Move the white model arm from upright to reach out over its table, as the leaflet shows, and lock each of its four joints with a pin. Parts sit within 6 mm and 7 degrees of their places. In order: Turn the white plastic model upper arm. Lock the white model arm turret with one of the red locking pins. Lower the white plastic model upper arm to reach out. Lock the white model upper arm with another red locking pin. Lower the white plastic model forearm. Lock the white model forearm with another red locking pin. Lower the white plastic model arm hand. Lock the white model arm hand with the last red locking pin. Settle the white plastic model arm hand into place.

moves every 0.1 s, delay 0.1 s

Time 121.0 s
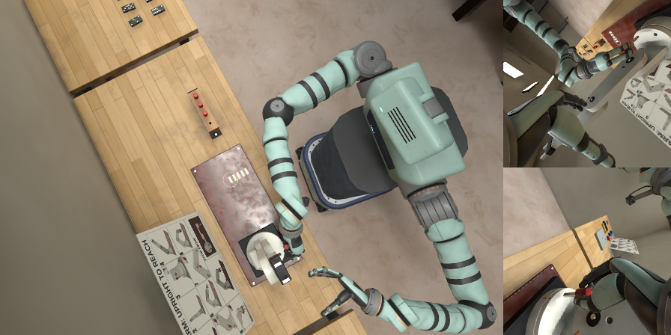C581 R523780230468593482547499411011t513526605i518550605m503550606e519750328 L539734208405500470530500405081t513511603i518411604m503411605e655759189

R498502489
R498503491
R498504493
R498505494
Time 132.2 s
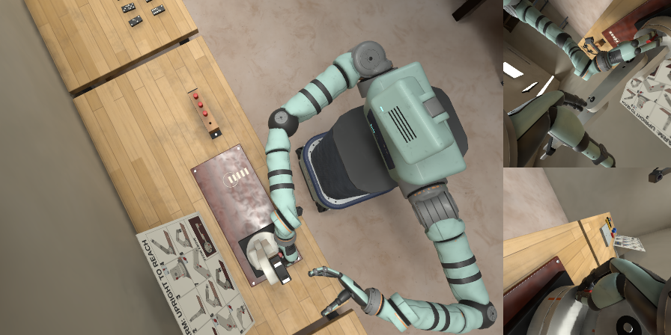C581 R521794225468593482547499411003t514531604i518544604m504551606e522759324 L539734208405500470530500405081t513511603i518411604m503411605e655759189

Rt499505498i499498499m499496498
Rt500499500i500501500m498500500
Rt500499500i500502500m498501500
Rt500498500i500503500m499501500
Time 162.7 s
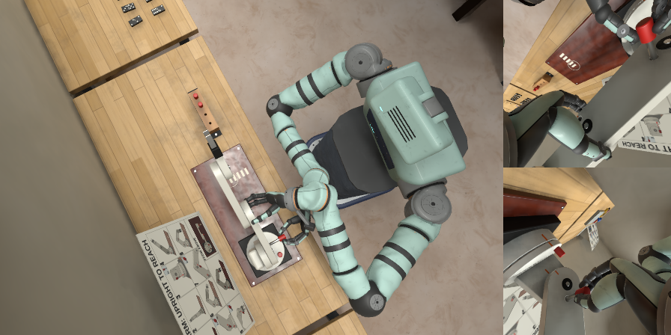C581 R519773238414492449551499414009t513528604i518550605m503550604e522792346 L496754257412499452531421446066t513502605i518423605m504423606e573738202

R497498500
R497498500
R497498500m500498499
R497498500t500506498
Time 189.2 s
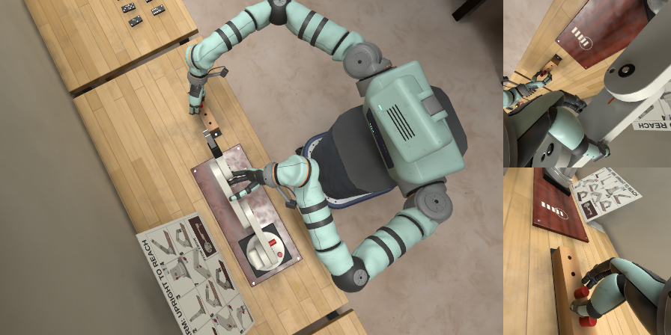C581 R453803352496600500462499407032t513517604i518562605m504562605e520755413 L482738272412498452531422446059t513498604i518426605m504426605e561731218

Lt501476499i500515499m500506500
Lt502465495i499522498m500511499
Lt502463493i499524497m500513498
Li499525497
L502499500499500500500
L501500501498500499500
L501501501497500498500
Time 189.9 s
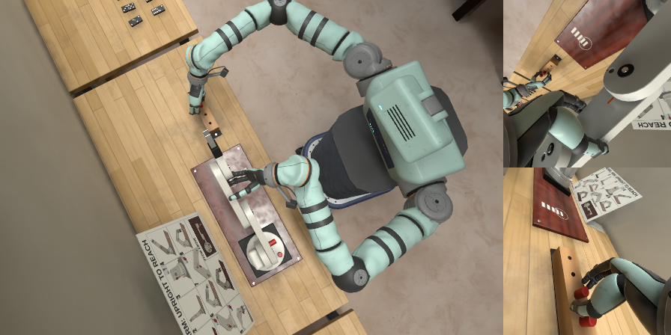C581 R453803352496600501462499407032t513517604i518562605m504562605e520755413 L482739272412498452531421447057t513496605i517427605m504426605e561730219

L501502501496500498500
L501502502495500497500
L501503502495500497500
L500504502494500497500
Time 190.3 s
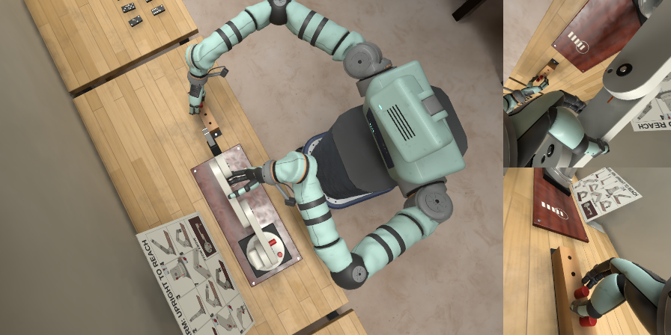C581 R452803352496600500462499407032t513517604i518562605m504562605e520755413 L482740273412498452528416453057t514496605i517426605m503427605e560730221

L500504502493500496500
L500505502493500496500
L500505502492500496500
L500505502492500495500
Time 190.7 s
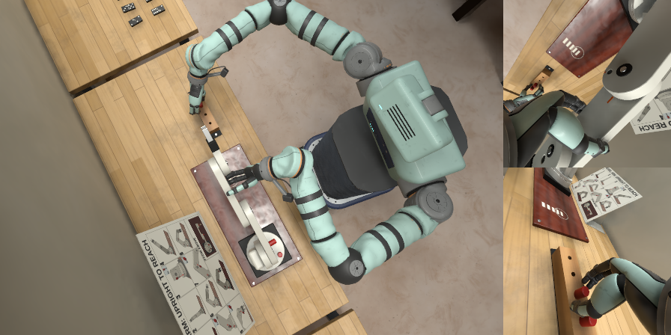C581 R453803352496600500462499407032t513517604i518562605m504562605e520755413 L481743274412498452523410463057t514496605i516426605m503427605e558728224

L500506502491500495500t499464492
L500506501491500495500
L500506501491500495500
L501507501490500495500
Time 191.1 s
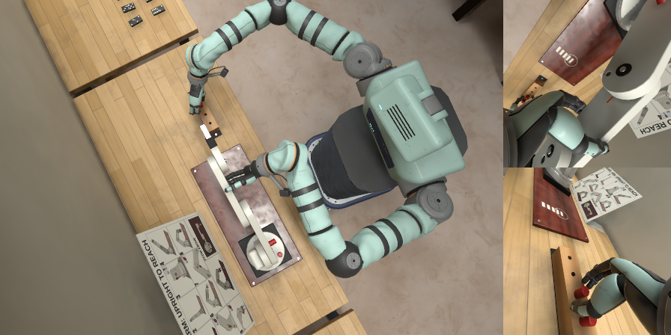C581 R453803352496600500462499407032t513517604i518562605m504562605e520755413 L480746275412498452516404475057t514496604i516426605m503427605e556728228

L501507501490500494500
L502507501490500494500
L502507500490500495500
L502507499490500495500
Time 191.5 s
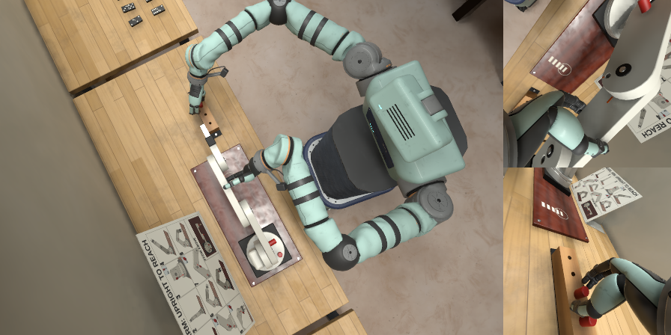C581 R452803352496600500462499407032t513517604i518562605m504562605e520755413 L480750275412498453508401490057t513496604i516426605m503426605e554727232

L502507498489500494500
L502508498489500494500
R502497499 L503508498490500494500t499464493i502525496
L504507497490499494500
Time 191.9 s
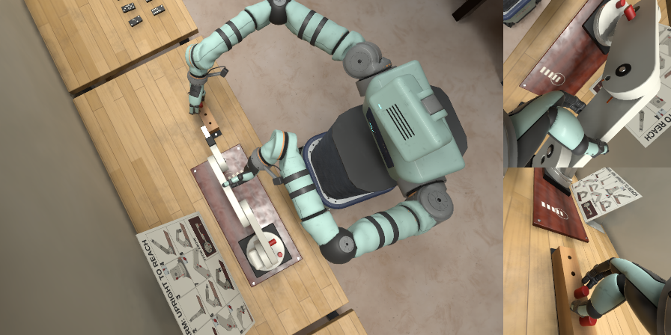C581 R452803352496600500462499407032t513517604i518562605m504562605e521755413 L480754275412499453499400505057t513496604i516426605m503426605e553727236

L504507497490499495500
L503506497490500495500
L504506496490500495500
L504505496490500495500
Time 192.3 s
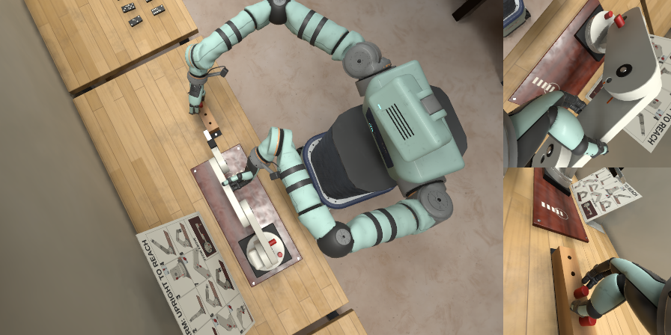C581 R452803352496600500462499407032t513517604i518562605m504562605e521755413 L481758274412498453492402519057t512496604i517426605m503426605e552727240

L504504496490500495500
L504503495491500495500
L504504495491500495500
L504503495491499496500
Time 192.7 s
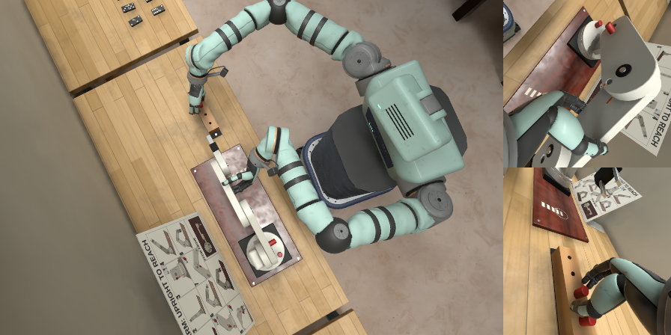C581 R452803352497600500462499407032t513517604i518562605m504562605e521755413 L482761273411499454485406532057t512496604i517426605m503426605e551727242

L504503495492499496500
L504502495493500496500
L504502495493500497500
L504501495494500497500
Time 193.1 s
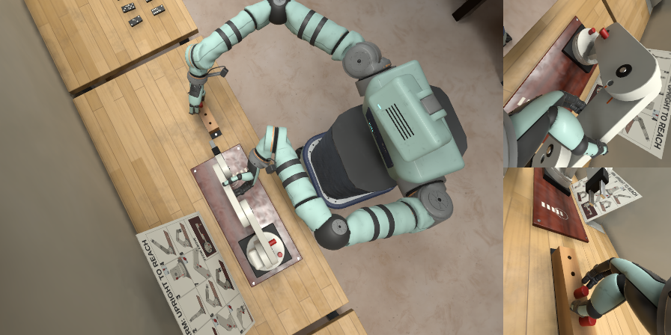C581 R452803352496600500462499407032t513517604i518562605m504562605e521755413 L482764272411499454480411541057t512496604i517426605m503426605e550728244

L504500495495500497500
L503500496495499498500
hold
hold
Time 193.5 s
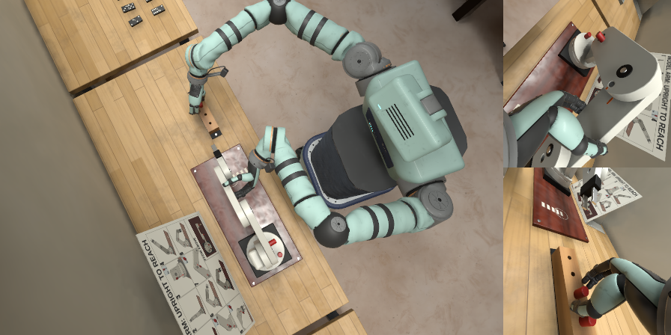C581 R452803352496600500462499407032t513517604i518562605m504562605e521755413 L483765271412499453477414545057t511496604i517426605m503426605e550728245

L503496497
L503495496498500499500
L503495496
L504495496
L504495496498500500500
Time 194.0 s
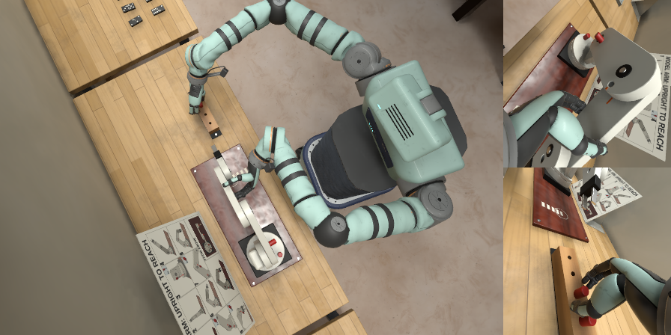C581 R452803352497600500462499407032t513517604i518562605m504562605e521755413 L483765271411499454477414546057t511496604i517426605m503426605e550728245

L504495496
L504495496498500499500
L504495496
hold
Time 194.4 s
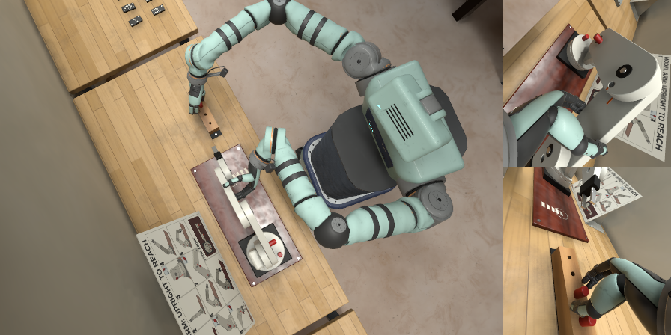C581 R452803352497600500462499407032t513517604i518562605m504562605e521755413 L483765270411499454476415547057t511496604i517426605m503426605e550727244

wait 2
L503496498t500481499i500513500m501507500
L503497499t499500500i500501500m500501500
Lt500501500i500499500m500499500
L502497499t500501500i501499500m500498500
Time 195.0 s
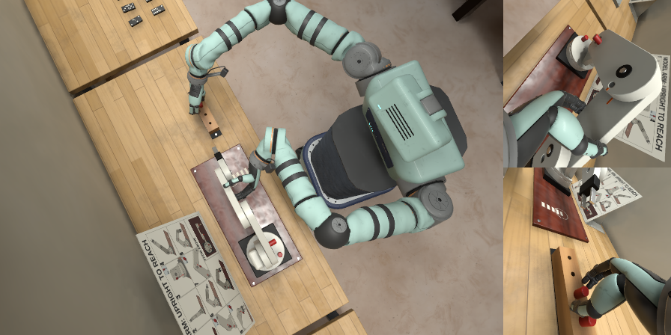C581 R453803352496600500462499407032t513517604i518562605m504562605e521755413 L483764270411499454476415548060t511498604i516425605m502425605e550727245

L501498500500500501500t501501500i501498500m500498500
Lt501502500i500498500m500498500
Lt501508500i500492500m500492500
L503498500t501511499i500489499m501487500
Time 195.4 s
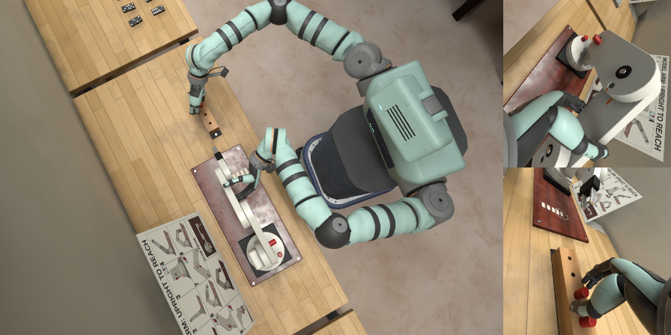C581 R453803352496600500462499407032t513517604i518562605m504562605e520755413 L483764270411498454477415548065t511500604i517422605m502423605e550728245

L509498503t501510499i501490499
L515497506
L518497508
L519497509t501501500
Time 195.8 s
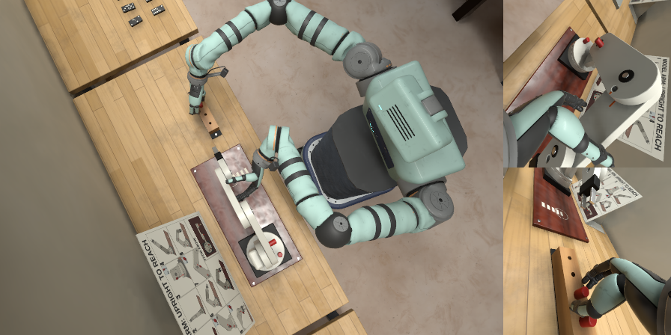C581 R453803352496600500462499407032t513517604i518562605m504562605e521755413 L487764272411498454477415548081t512510603i518411604m503411606e551724246

L518498508
L514497505501499500500
L511495502502499501500
L511492500504500502500
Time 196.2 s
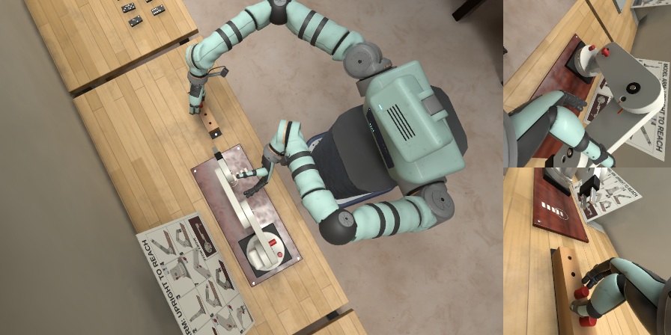C581 R453803352496600500462499407032t513517604i518562605m504562605e520755413 L494763275411498454477414547081t513511603i518411604m503410605e552720248

L511488498506500503500
L511484497508500504500
L511480496510500505500
L512479495512499506500
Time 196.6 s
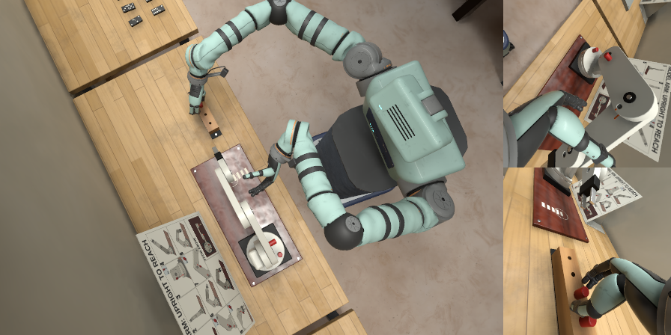C581 R453803352496600500462499407032t513517604i518562605m504562605e520755413 L498758275411498454482409538081t513511603i518411604m503410605e556715242

L512478494513499507500
L511477492513500508500
L510478491514500508500
L509479490514500507500
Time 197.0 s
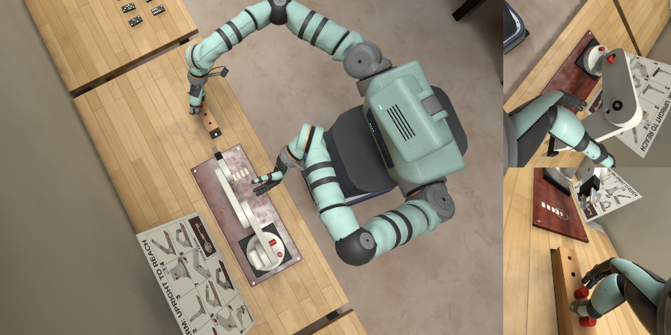C581 R453803352496600500462499407032t513517604i518562605m504562605e520755413 L503748272412498453494401516081t513511603i518411604m503410605e562711232

L508481490513500507500
L508484491512499507500
L508485491511499507500
L508484490512500507500
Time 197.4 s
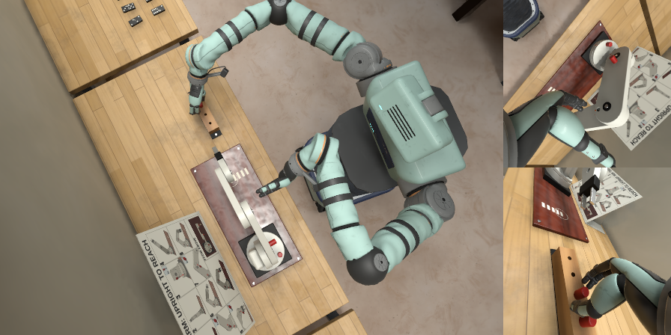C581 R453803352496600500462499407032t513517604i518562605m504562605e520755413 L505742269412498453503400498081t513511603i518411604m503410605e567710223

L508485489513500507500e510510478
L508487489512500507500
L508487490512500507500
L507486490512500507500
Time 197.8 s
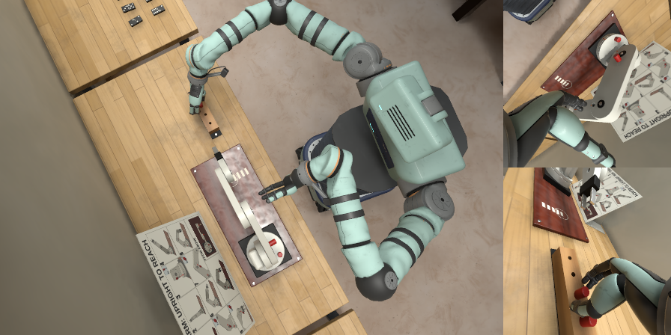C581 R453803352496600501462499407032t513517604i518562605m504562605e520755413 L508736265412498452513403479081t513511603i518411604m503410605e573713214

L508487490512500507500
L508488490512500506500
L508488489512500506500
L509489489512500507500
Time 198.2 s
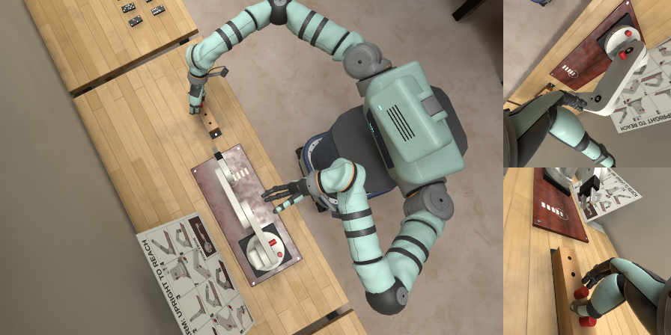C581 R453803352496600500462499407032t513517604i518562605m504562605e520755413 L511731261412499452523411461081t513511603i518411604m503410605e579716206

L508490489511500507500
L507491489511500506500
L506492490511500506500
L506493491510500506500
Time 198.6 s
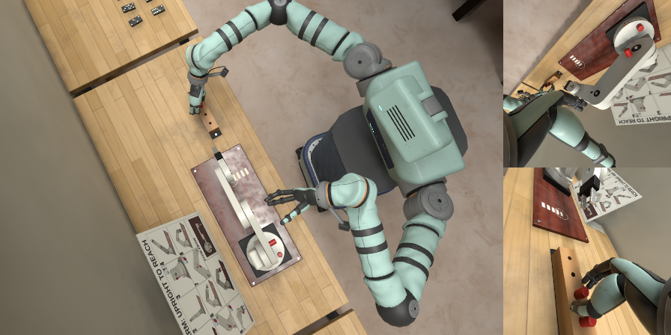C581 R453803352496600500462499407032t513517604i518562605m504562605e520755413 L513727257412498452531422446081t513511603i518411604m503410605e586719200

L507493491510500505500
L507493492509500505500
L506493492508500505500
L505494492508500504500
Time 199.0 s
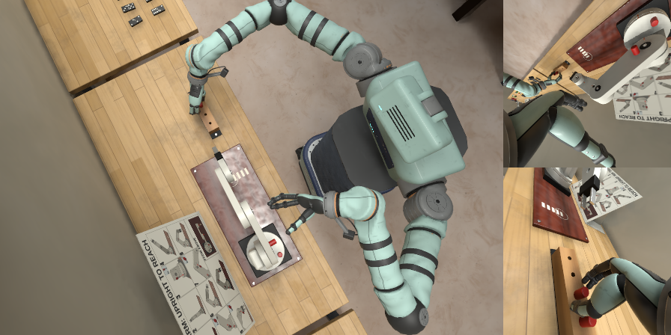C581 R453803352496600500462499407032t513517604i518562605m504562605e520755413 L515725253413498451537433436081t513511603i518411604m503410605e593722195

L505496493507500504500
L504496494506500504500
L503497495506500503500
L503497497505500503500
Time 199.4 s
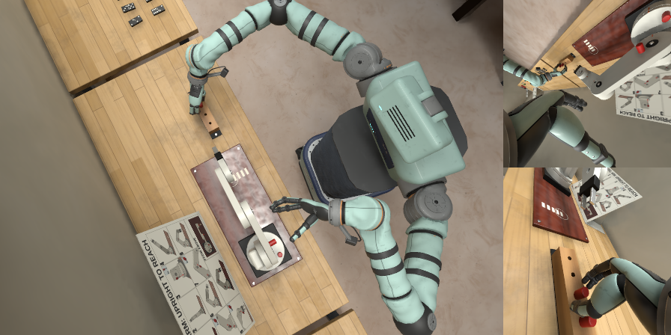C581 R453803352496600501462499407032t513517604i518562605m504562605e520755413 L517723250413499451541443429081t513511603i518411604m503410605e597724192

hold
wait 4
L501499500
hold
hold
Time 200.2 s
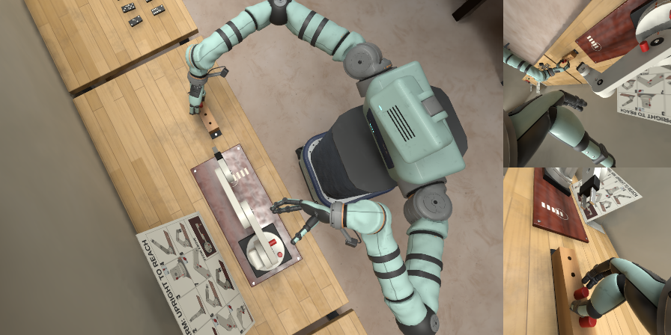C581 R453803352496600501462499407031t513517604i518561605m504561605e520755413 L517723250413499451542446427081t513511603i518411604m503410605e598725192

Rt500503500i500498500m500497500
Rt500509500i500492500m500491500
Rt500505500i500495500m500496500
R501499500t500505499m500499499
Rt499501500i500499500m500498500
Rt499503500i500496500m500495500
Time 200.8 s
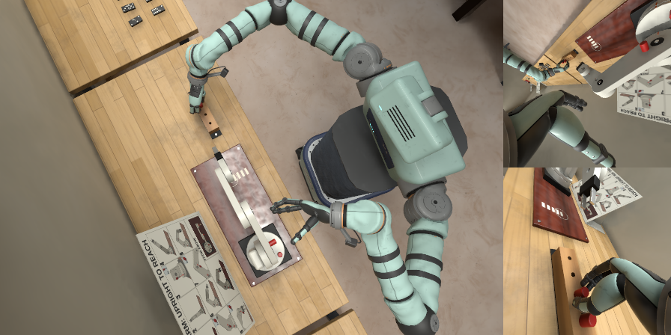C581 R453803352496600501462499407020t513523604i518556605m504557605e520756413 L517723250413499451542446427081t513511603i518411604m503410605e598725192

Rm500496500
Rt500504500i500495500m500496500
Rt500501500i500499500m499500500
Rt501505498i500498499m500499499
